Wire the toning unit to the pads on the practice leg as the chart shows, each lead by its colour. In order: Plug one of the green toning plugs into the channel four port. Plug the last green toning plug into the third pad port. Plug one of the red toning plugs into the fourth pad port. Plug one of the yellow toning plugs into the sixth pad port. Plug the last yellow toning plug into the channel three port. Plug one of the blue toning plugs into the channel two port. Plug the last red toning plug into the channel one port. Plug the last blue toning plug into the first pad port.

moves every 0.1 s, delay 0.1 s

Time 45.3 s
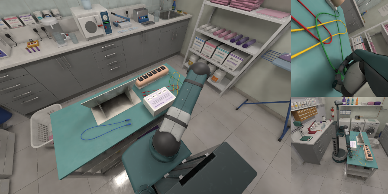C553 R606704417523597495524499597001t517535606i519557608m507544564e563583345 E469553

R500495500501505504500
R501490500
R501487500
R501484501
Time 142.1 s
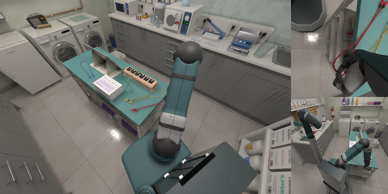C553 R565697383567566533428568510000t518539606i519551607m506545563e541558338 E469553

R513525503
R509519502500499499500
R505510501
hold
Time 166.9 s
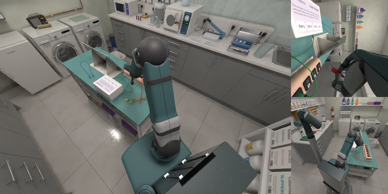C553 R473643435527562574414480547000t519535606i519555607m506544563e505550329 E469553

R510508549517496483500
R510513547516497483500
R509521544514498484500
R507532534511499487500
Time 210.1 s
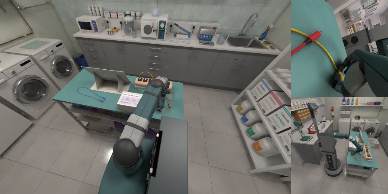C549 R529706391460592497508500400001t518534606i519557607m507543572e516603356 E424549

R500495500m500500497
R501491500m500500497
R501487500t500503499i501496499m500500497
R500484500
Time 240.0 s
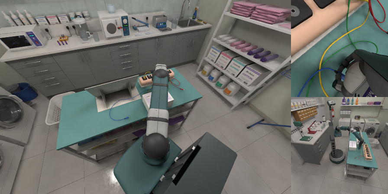C550 R522697431444573462571567523000t518535606i519555608m506545563e522597363 E456550

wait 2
Rt502510495i502489494
Rt502509495i502490494
Rt502508496i501491494
hold
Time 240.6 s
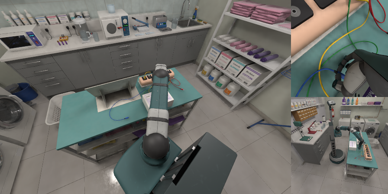C550 R522697431444573462571567523000t518535606i520555608m506545563e522597363 E456550

Rt502507496i500492495
Rt501507497i501493496
R500500499
R499501495502502499500
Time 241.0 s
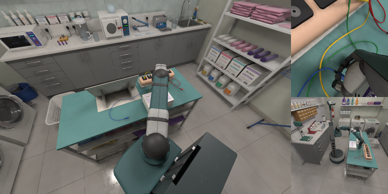C550 R522697431444573462571567523000t518535606i519555608m506545563e522597363 E456550

R499501489504504499500
R498500487505505499500
R498500489504504499500
R499500494
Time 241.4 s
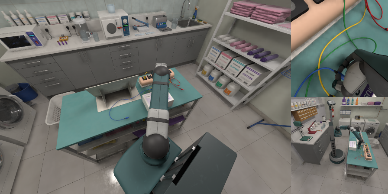C550 R521698427443576469573564523000t518535606i519555608m506545563e522589361 E456550

R500500498501501500500
hold
hold
R501500497
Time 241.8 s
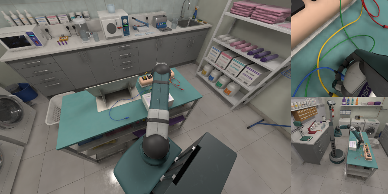C550 R521698427443577470574564523000t518535606i519555608m506545563e522587360 E456550

R503500495501499500500
R503500494
R503500494
R502500495
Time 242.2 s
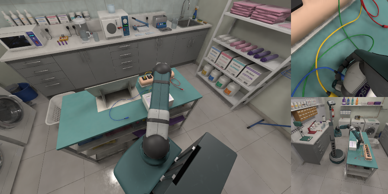C550 R522698425443577471573563524000t518535606i519555608m506545563e522585359 E456550

R502500496
R501500496
hold
R501499497
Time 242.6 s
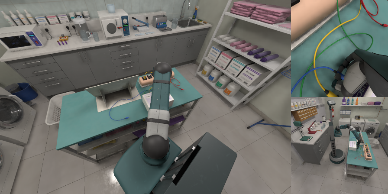C550 R522698423443577471573563524000t519534606i519555608m506545563e523584359 E456550

hold
hold
R502499498497498501500
R503499499494496501500
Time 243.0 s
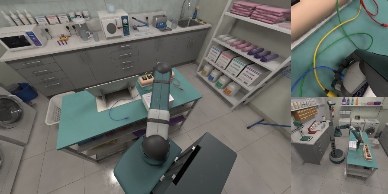C550 R523698423443576468572564524000t520534607i519555608m506545563e523585359 E456550

R503499499493494502500
R502499499493494502500
R501498499493494502500
R502498499493495502500
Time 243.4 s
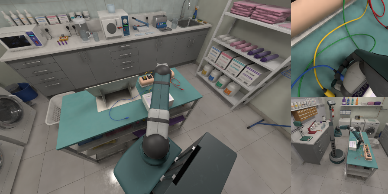C550 R523697423445570456569569524000t520534607i519555608m506545563e523591361 E456550

hold
R501500499498499501500t498507497
hold
hold
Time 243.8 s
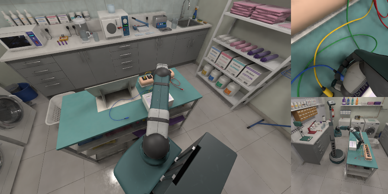C550 R523697423445569453568570523000t519534607i519555608m506545563e523595362 E456550

R501499499500500500500
hold
R501499501
R500500502501500500500
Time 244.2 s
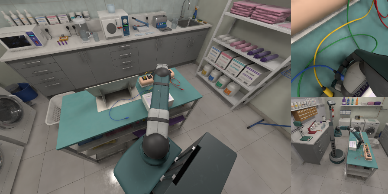C550 R523697423445569453568570523000t519534607i519555608m506545563e523595362 E456550

R499500501504501499500
R499501500508503498500
R499501499510504498500
R499502499510504498500
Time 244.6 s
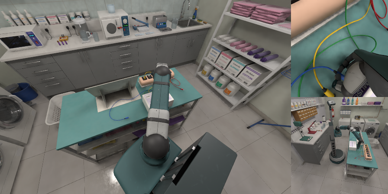C550 R523698424445575463570566528000t518534607i519555608m506545563e523589361 E456550

R499501499507503499500
hold
hold
R500500500
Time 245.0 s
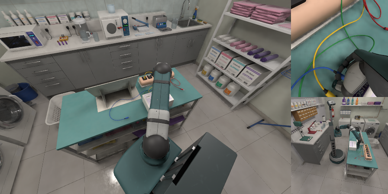C550 R522698424445577467571564529000t518534607i519555608m506545563e523585359 E456550

hold
R499501500
hold
hold
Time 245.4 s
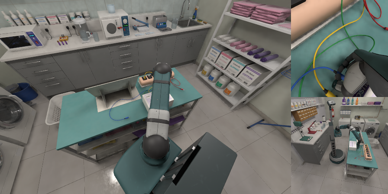C550 R522698424445576467571564529000t518534607i519555608m506545563e522586360 E456550

R501500498
R501500497
R501499497
hold
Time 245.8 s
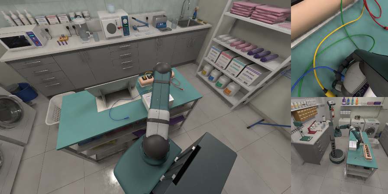C550 R523698423445577467571564529000t518534607i519555608m506545563e523585359 E456550

hold
hold
hold
R502499499501501500500
R503498500
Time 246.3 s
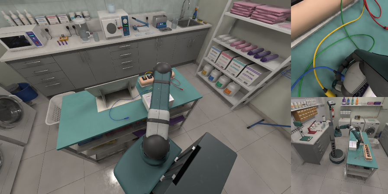C550 R523698423445577467571564529000t518534607i519555608m506545563e523585359 E456550

R504497499501501500500
R504497499500501500500
R503498498499500500500
R502499497
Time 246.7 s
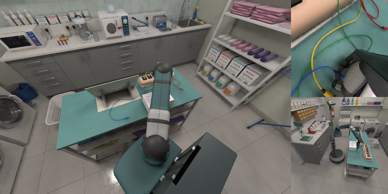C550 R524697423444577468572564528001t518534607i519555608m506545563e523584359 E456550

R502500496498499500500
R502499497498499500500
hold
hold
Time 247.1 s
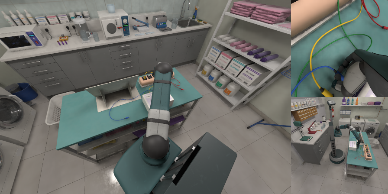C550 R524697422444576466571565528001t519534607i519555608m506545563e524584359 E456550

R499500501495495501500t499505497i501495497
R497501503490491503500t499502499i500498499
R495502506488490503500t500499500i500501500
R495501506490491503500t501496501i500503500
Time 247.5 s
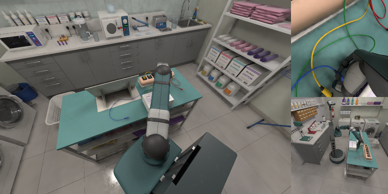C550 R523697423446570453566570527001t517534607i519556608m506545563e523593362 E456550

R496501503494494502500t501494501i499505500
R498500501t500494499i499508499m500499505
Rt499500499i499505499m500498507
Rm500499507
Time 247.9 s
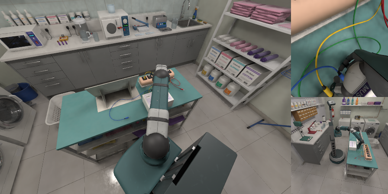C550 R522697424447566447564572527009t518529607i518563607m506543569e523598363 E456550

R501501500t500503500m500500506
hold
hold
Rm500500502
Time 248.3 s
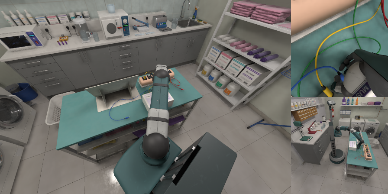C550 R522697424447566447564572527008t518531607i518563607m506543573e523598363 E456550

R501499498
R502499494
R503500493500501500500
hold
R500500499
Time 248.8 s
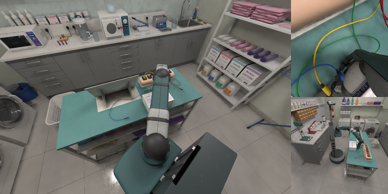C550 R523697422447566447564572526007t518531607i518563607m506543574e524596363 E456550

hold
hold
Rt500505500i501495501
R499501500
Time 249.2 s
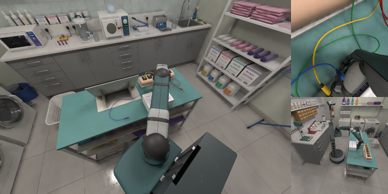C550 R523697421447566447564572526004t518533607i518561608m506543574e523596363 E456550

Ri501495500
Rt500497500i501494500
Rt500499499i500497499
Rt501505496i501494496m500500498
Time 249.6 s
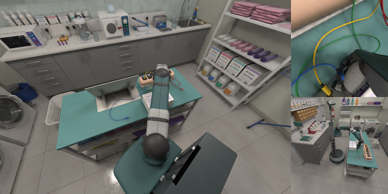C550 R523698421447566447564572526002t518533606i519557608m506543574e523596363 E456550

Rt501511494i501492494m500500497
Rt501511494i501491494m500500497
Rt501512495i502490495m500500497
Ri502489494m500500497
